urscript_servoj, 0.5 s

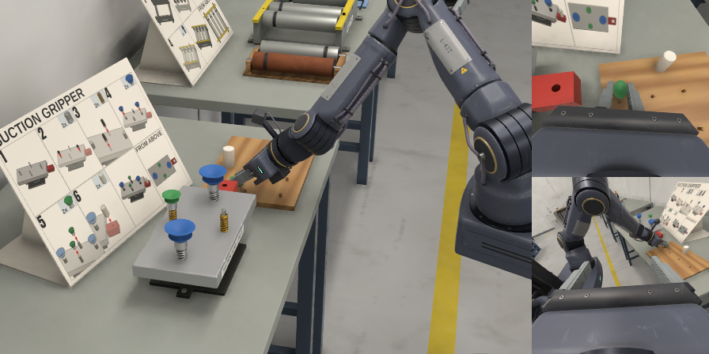R joints 18 17 4 102 48 89 68, 394 -135 320, -13 95 -27, 98 8 -20, 110. L joints -34 71 -65 109 148 38 62, 599 279 41, 75 10 -65, 13 -99 0, 24. Torso joints 523. Camera -351 1575 951, 49 -72 -49, -82 -57 1
servoj([0.3073, 0.3045, 0.0643, 1.7813, 0.8297, 1.5603, 1.1942]) # right
rq_move(0) # right
servoj([-0.5882, 1.2461, -1.1278, 1.8971, 2.5752, 0.6628, 1.0755]) # left
rq_move(200) # left
set_torso([0.523])

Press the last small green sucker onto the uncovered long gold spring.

servoj([0.3071, 0.3033, 0.0645, 1.7815, 0.8298, 1.5606, 1.1949]) # right
servoj([-0.6960, 1.0027, -1.1901, 1.9403, 2.3587, 0.4710, 1.1809]) # left
rq_move(214) # left
